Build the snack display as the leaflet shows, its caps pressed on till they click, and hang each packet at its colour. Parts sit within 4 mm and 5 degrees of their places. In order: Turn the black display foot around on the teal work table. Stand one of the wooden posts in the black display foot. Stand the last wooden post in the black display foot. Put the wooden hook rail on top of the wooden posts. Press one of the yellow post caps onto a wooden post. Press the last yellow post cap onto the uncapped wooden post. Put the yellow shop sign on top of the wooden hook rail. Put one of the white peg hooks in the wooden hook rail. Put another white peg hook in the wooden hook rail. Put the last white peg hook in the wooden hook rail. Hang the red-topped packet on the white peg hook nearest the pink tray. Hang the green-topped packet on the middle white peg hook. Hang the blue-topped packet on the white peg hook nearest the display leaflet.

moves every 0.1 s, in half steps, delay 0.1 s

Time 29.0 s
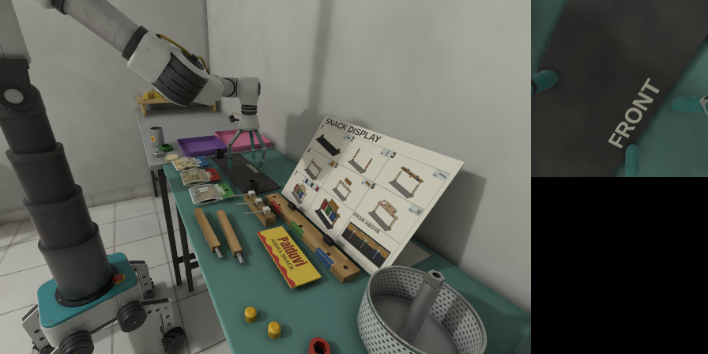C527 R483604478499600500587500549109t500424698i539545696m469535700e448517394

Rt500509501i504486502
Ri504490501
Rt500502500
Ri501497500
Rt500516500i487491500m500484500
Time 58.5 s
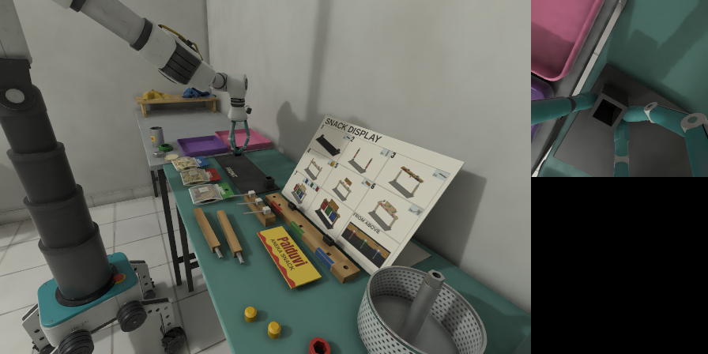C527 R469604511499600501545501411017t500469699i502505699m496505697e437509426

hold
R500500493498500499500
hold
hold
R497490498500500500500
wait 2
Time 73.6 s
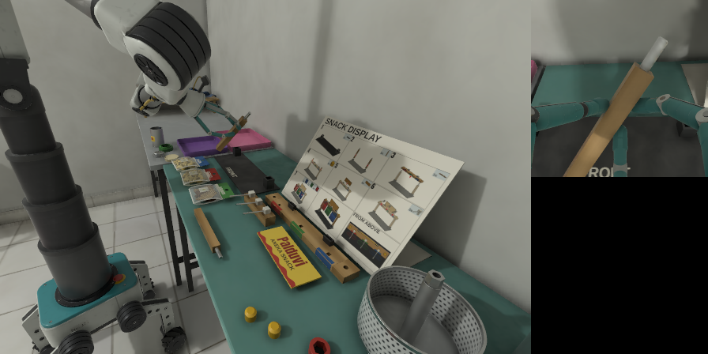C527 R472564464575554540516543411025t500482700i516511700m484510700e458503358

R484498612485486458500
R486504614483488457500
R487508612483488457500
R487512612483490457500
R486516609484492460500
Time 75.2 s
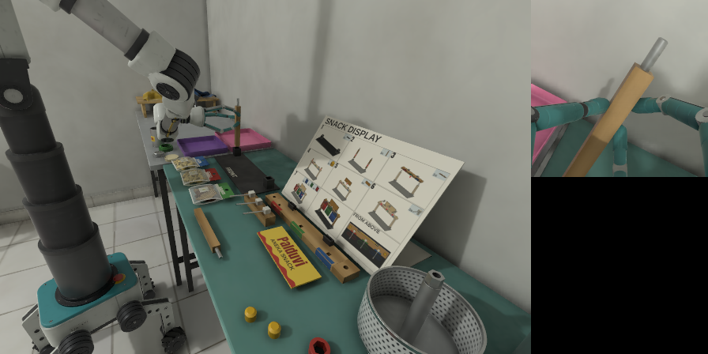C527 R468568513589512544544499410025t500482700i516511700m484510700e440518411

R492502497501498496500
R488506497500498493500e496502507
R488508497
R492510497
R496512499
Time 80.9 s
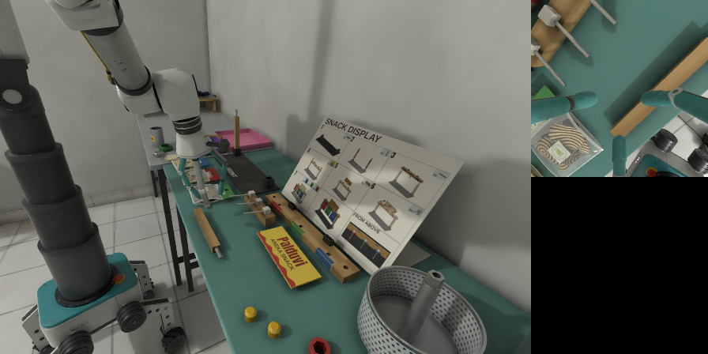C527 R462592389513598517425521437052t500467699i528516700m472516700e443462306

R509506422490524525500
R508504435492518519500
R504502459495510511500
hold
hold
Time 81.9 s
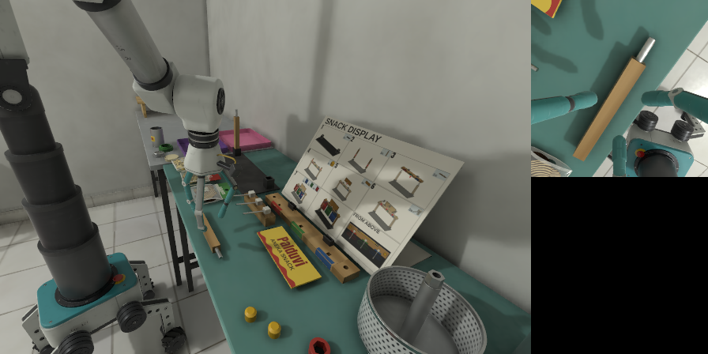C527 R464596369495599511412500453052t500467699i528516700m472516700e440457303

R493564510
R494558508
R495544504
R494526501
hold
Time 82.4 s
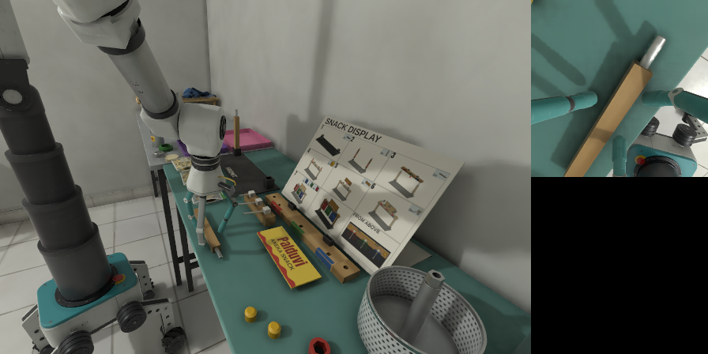C527 R464608371494599510412499453052t500467699i528516700m472516700e444466308

hold
hold
Rt500511501i489494500m511494500
hold
Rt500511500m509495500
Rt500507500
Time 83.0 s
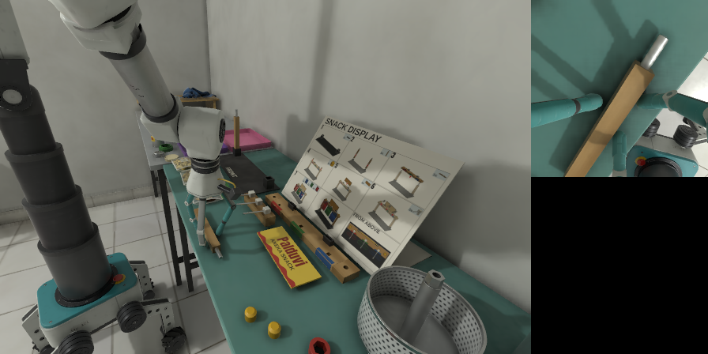C527 R464609371494599510412500453034t500476700i520512700m480512700e445467308

hold
Rt500505499
Rt500507498i500498500m501498500
Rt500508497i500497499m501497499
Rt500508497i500495499m501496499
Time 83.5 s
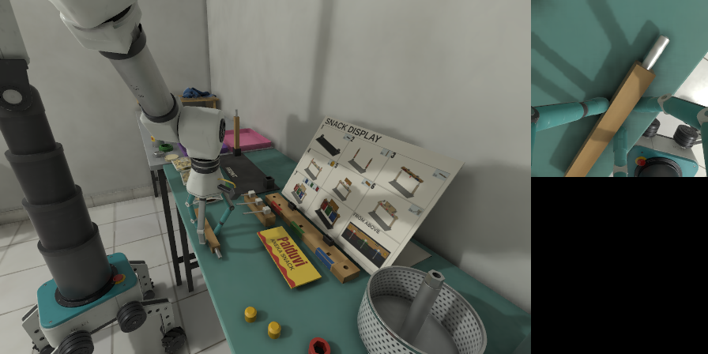C527 R464609371494599510412500453027t500482700i517512700m482511700e445467308

Ri500494498m501494498
Rt500507497i499492498m501493498
hold
hold
hold
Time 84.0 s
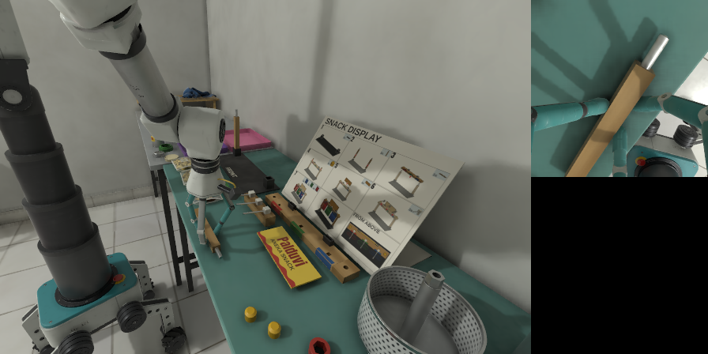C527 R464609371494599510412500453026t500481699i518510699m483510699e445467308

R496476502501500498500
R498454503502496494500
R502438511505488486500
R505438521507480478500
R510442531509474472500
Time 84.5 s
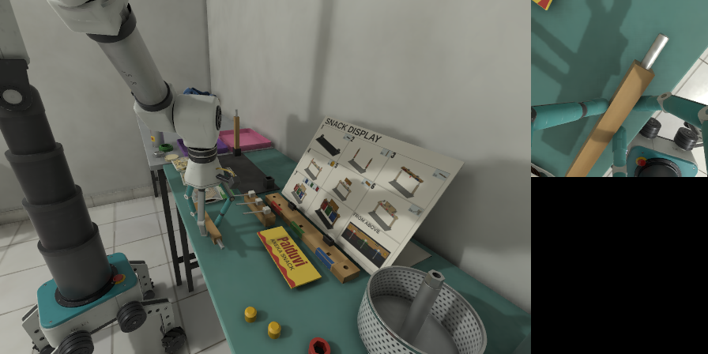C527 R464603371497599511413503451026t500481699i518510699m483510699e443463306

R513448538510470468500
R514452543509468465500
R514454543507470464500
R516456547507470464500
R516458547506470463500
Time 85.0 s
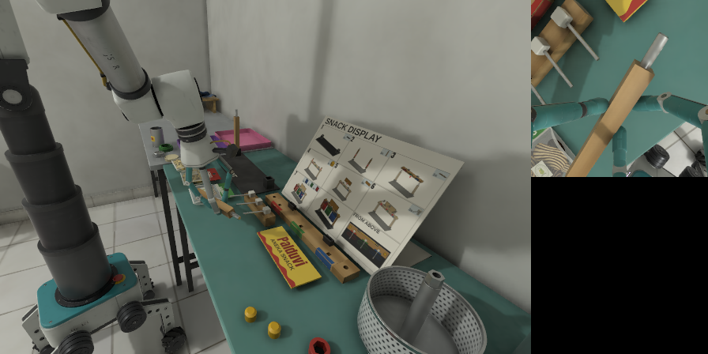C527 R470591381519596519431527433026t500481699i518510699m483510699e440458303

R519460547504470462500
R521462548501470462500
R522462549501472462500
R522462549500472461500
R522464549498474460500
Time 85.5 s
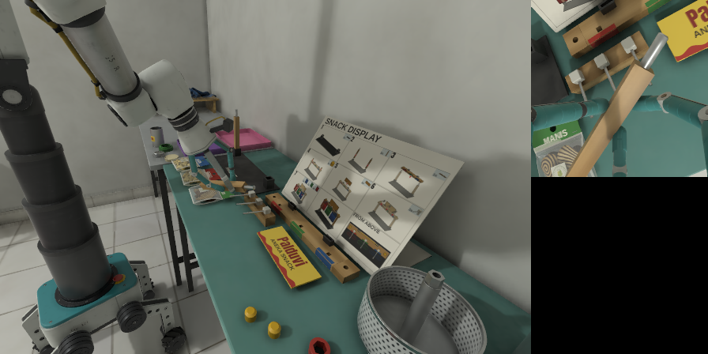C527 R476583391540588527457544421026t500481699i518509699m483510699e441459304

R520464550496474459500
R521466551496474459500
R521466551495476458500
R523468552492476458500
R523470552492478458500
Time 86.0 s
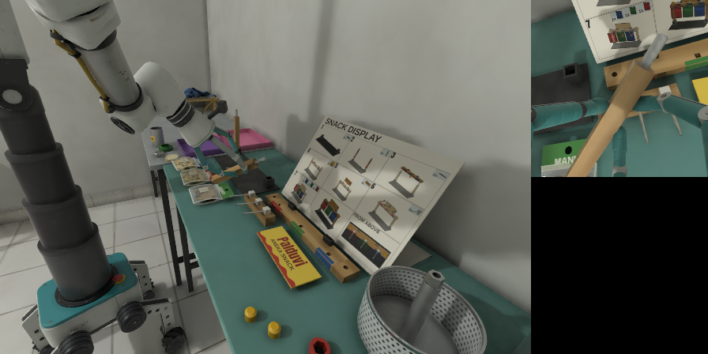C527 R482575402559574534488549414026t500481699i518509699m483510699e443465307

R525472553490480457500e521538529
R525472553490480457500
R528472555489482456500
R528476555489482456500
R525482556487484455500
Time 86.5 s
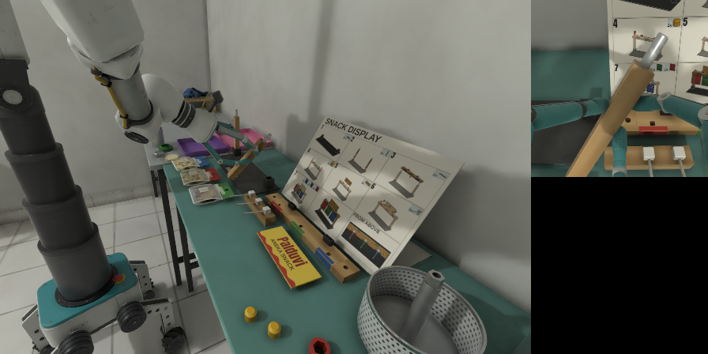C527 R489569413572558539513543411026t500481699i518509699m483510699e448474313

R527484557486486457500
R527488557486488457500
R528490558484490456500
R528498558484490456500
R528502558484492456500
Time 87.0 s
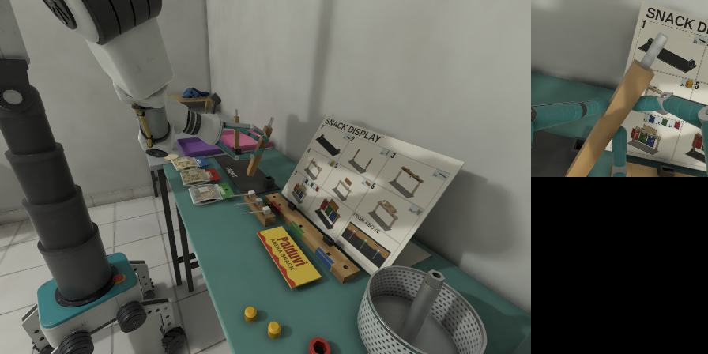C527 R497564426584534542536523409026t500481699i518509699m483510699e452486324

R529508553485494458500
R525512548486496464500
R521514541489496471500
R515514534492498480500
R509508523
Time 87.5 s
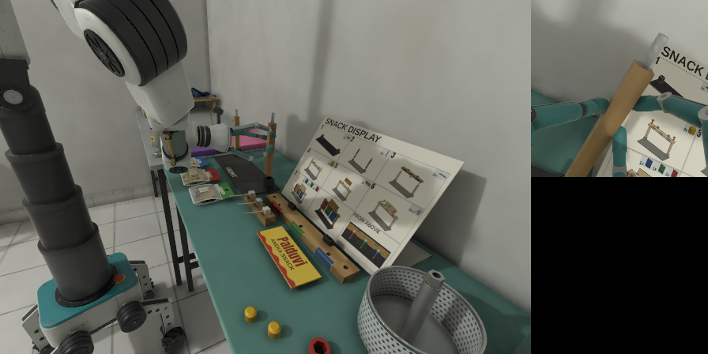C527 R504566437589514543543502410026t500481699i518509699m483510699e454499337

R502504511498500496500
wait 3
R498496499
hold
hold
R498496499
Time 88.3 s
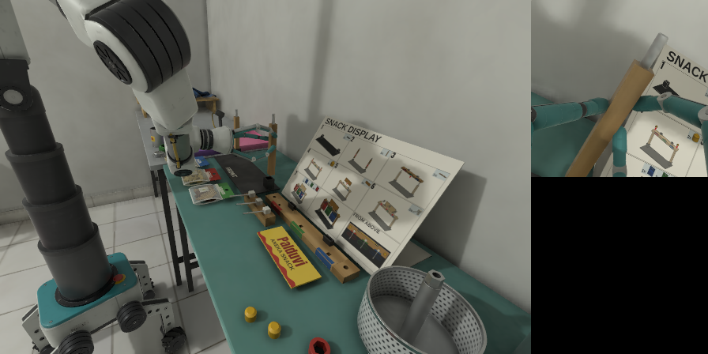C527 R505567439589512543544500410026t500481699i518509699m483510699e454501340

R498496499
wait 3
R496498499
R492502497
R491506496502500501500
R488508497
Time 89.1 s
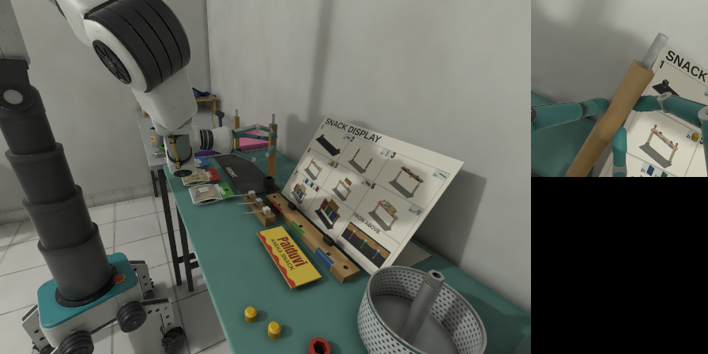C527 R504567439589513543544500410026t500481699i518509699m483510699e454501340

R489508498
R492510497
R496510499
R497512501
R497510501
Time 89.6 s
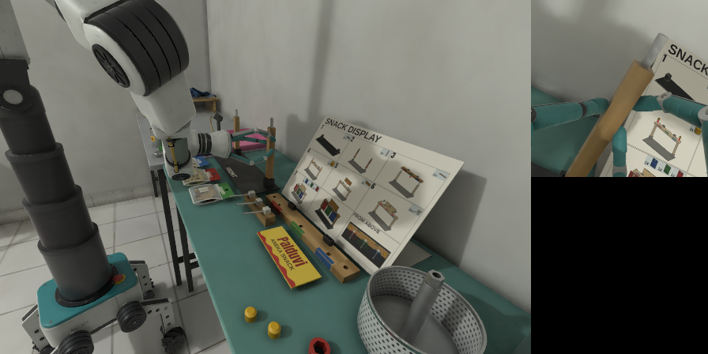C527 R503570438589513543543501410026t500481699i518509699m483510699e453502341

R497512501
R497512501
R497498501500500500500
hold
hold
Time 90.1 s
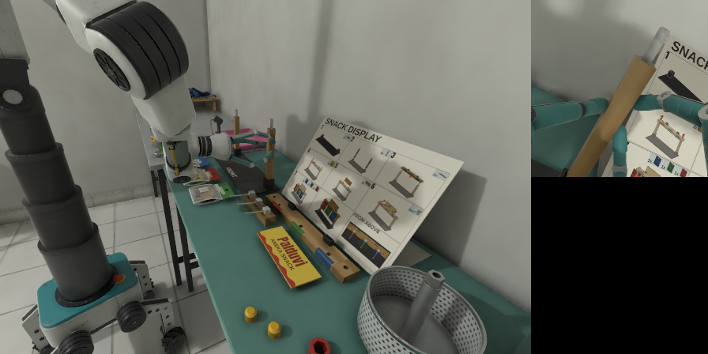C527 R503572438589512543544501410026t500481699i518509699m484510698e453504342

hold
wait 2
R496494499
R496490499
R496482499
R497478501
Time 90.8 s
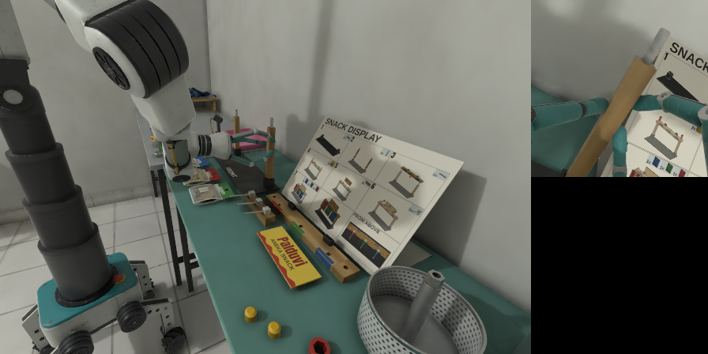C527 R503571438589512543544501410026t500481699i518509699m484510698e453503341

R497478501
R497484501
hold
hold
hold
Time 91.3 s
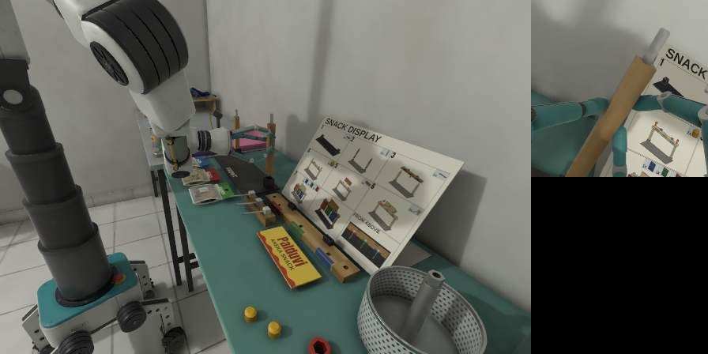C527 R503568438589512543543501410026t500481699i518509699m484510698e453502340

hold
hold
hold
R496498502
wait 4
R497502501
R497506501502502501500
R499510502
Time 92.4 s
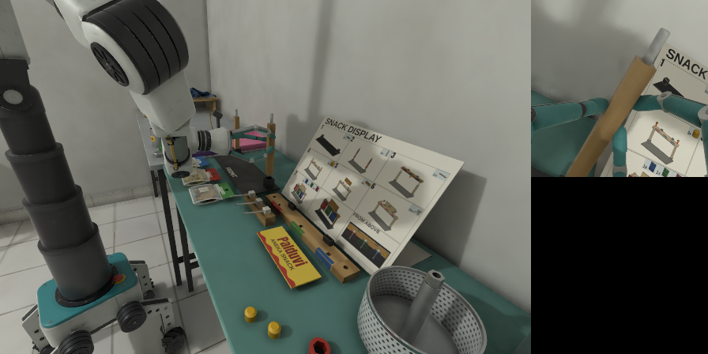C527 R503568438589512543543501410026t500481699i518509699m484510698e453502340

R497510501
R497512501
R496512499
R496512499
R496512499
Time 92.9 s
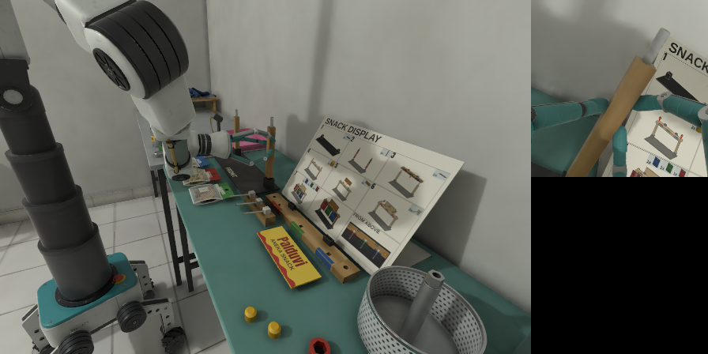C527 R503571438590512543543502410026t500481699i518509699m484510698e453504341

R496512499
R497512501
R497510501
R497510501
R497510501
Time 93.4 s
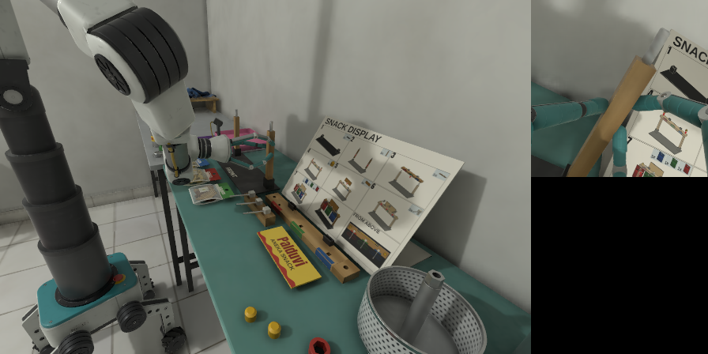C527 R503574438590512543543502410026t500481699i518509699m484510698e452505342

R497512501
R499512502
R500512500499500502500
R500510500
R498510499499500502500
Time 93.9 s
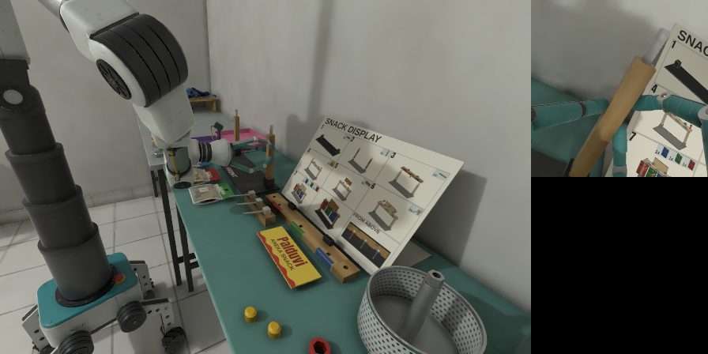C527 R503577439590513543543502410026t500481699i518509699m484510698e451507344

R497510501499500502500
R497510501
R499510502499500502500
hold
R497502501
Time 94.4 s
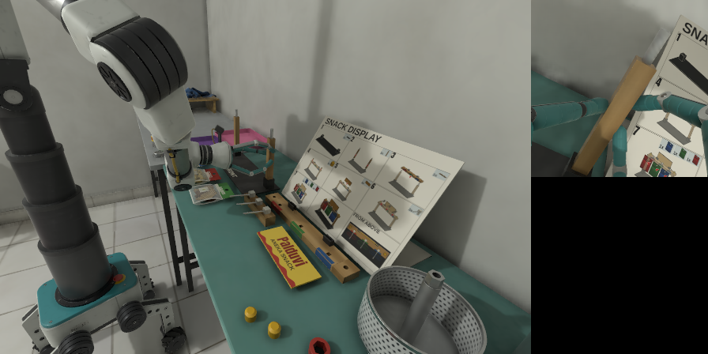C527 R503580439589514543543502410026t500481699i518509699m484510698e451508344

hold
hold
R496498499t500501501i499501501m500500501
R492498497t500501500i499500500m500500501
R475494490t500499500i501500500m499500500
R459492482501500503500t500499499i502500499m498500499
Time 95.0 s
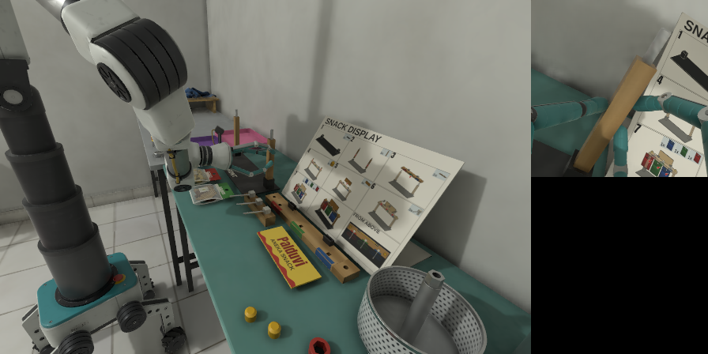C527 R503581438589515543543502410028t500480700i518510700m484511699e451508344

R451486469505502513500t500498499i503500499m497500499
R452480460510504524500t500497500i503501500m497501500
R462476453515506534500t500491501i507504501m492504501
R474476449516508540500t500486501i511507501m488507501e505434436
R485476447517512543500t500483500i514510500m485509500
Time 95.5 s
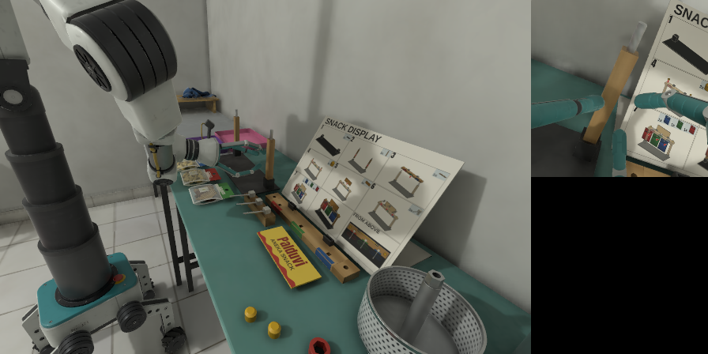C527 R495579432588524542540511409036t500475699i522511699m479512699e450504336

R493476447516512544500t500482500i516510500m484509500
R497478445516514544500t500485500i514509500m486508500
R501476445514516543500i509505500
R505478446514518543500
R510482446512518542500
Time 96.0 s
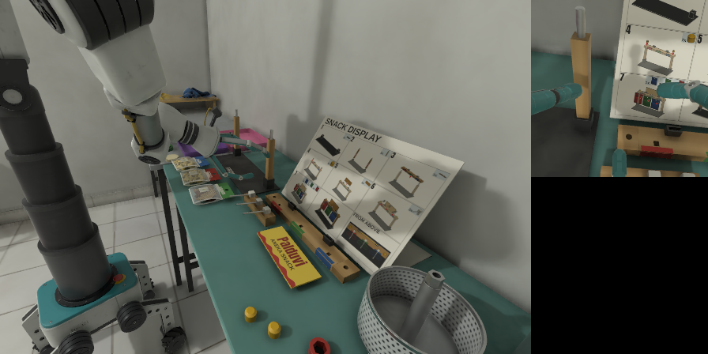C527 R493576418579549537522535409088t500450700i544525699m457525699e450488323

R516486448512520542500t500499500
R520490449511522541500
R526496450511524541500
R530502453509524540500
R533506455508526542500
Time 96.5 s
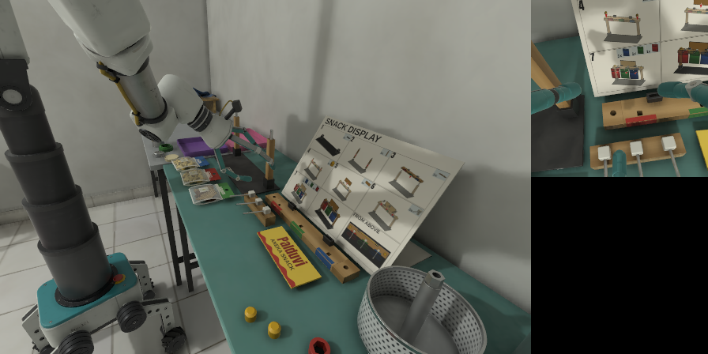C527 R497576407566569531494546411089t500449700i544525699m456525699e447473313

R536510457506526541500
R539510461505528539500
R540514462503528538500
R540516466503530538500
R541518468501532537500
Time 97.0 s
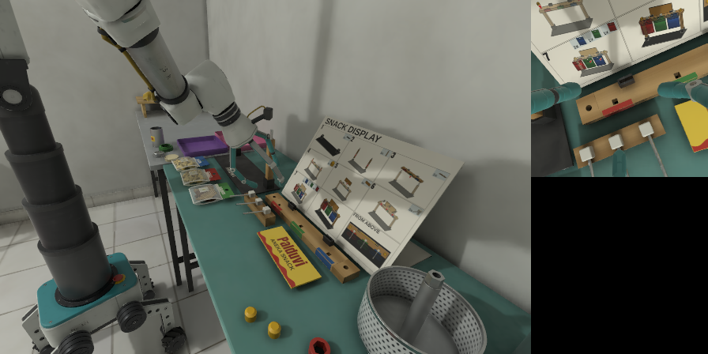C527 R503579398550583524466544417089t500449700i544525699m456525699e446466310

R541518468500532536500
R542520470497534537500
R542522470497534537500
R542522473495534535500
R542524473494534534500
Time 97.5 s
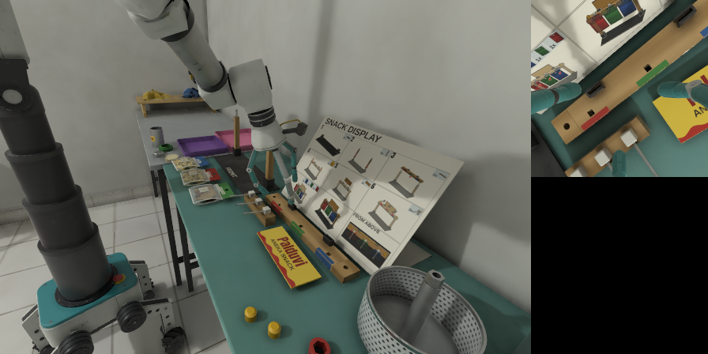C527 R513586389528595513434529430089t500449700i544525699m456525699e449468313

R541524475492536533500
R540524476490534532500
R539522478490532529500
R536522479489528524500e533528566
R531520482490522518500
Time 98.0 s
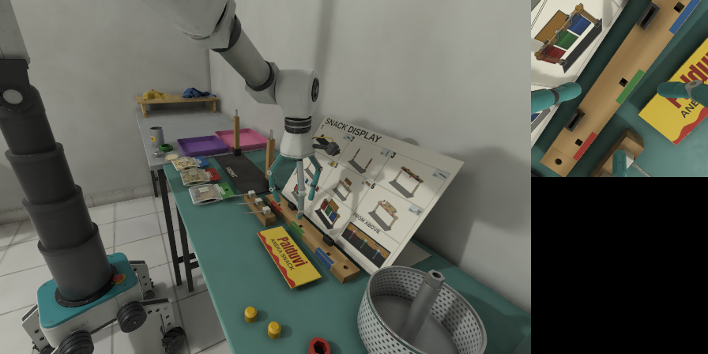C527 R521592383506600504415507448089t500449700i544525699m456525699e456474324

R521512487
R509504494497506505500
hold
hold
R497496501
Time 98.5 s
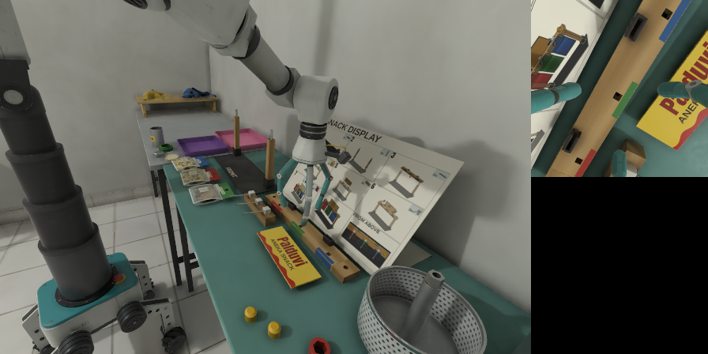C527 R525595381499600500411499455089t500449700i544525699m456525699e459477332

hold
R497506501
R497526501
R499548502501500498500
R499562502
R497562501
